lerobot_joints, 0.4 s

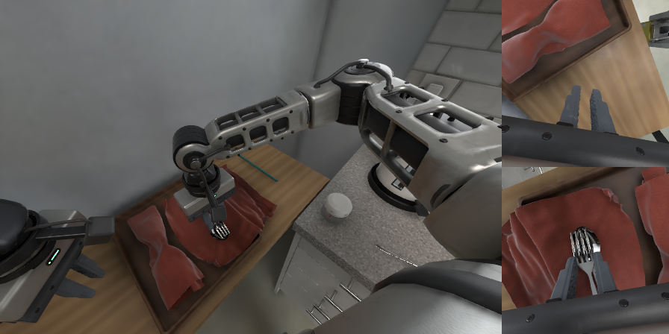R joints 88 21 -102 108 -92 80 67, 355 -36 41, -7 -2 -100, -32 95 0, 24. L joints 105 55 -105 140 -87 82 -27, 281 172 113, 0 0 -100, -93 36 0, 16. Torso joints 476. Base. Head -22 45. Camera 116 -30 442, 66 -27 -71, -38 -93 0
{"right_j1.pos": 88.3, "right_j2.pos": 21.3, "right_j3.pos": -101.9, "right_j4.pos": 107.5, "right_j5.pos": -91.5, "right_j6.pos": 80.0, "right_j7.pos": 67.4, "right_grip.pos": 22, "left_j1.pos": 104.6, "left_j2.pos": 54.6, "left_j3.pos": -105.0, "left_j4.pos": 140.3, "left_j5.pos": -86.8, "left_j6.pos": 81.7, "left_j7.pos": -26.9, "left_grip.pos": 14, "t1.pos": 476.3, "forward.pos": 0.0, "left.pos": 0.0, "turn_left.pos": 0.0, "pan.pos": -22.0, "tilt.pos": 45.0}

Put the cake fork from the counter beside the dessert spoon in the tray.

{"right_j1.pos": 87.6, "right_j2.pos": 21.0, "right_j3.pos": -102.3, "right_j4.pos": 107.4, "right_j5.pos": -92.4, "right_j6.pos": 79.4, "right_j7.pos": 67.8, "right_grip.pos": 0, "left_j1.pos": 104.5, "left_j2.pos": 54.6, "left_j3.pos": -105.0, "left_j4.pos": 140.3, "left_j5.pos": -86.8, "left_j6.pos": 81.7, "left_j7.pos": -26.9, "left_grip.pos": 14, "t1.pos": 476.3, "forward.pos": 0.1, "left.pos": 0.0, "turn_left.pos": 0.0, "pan.pos": -22.0, "tilt.pos": 45.0}
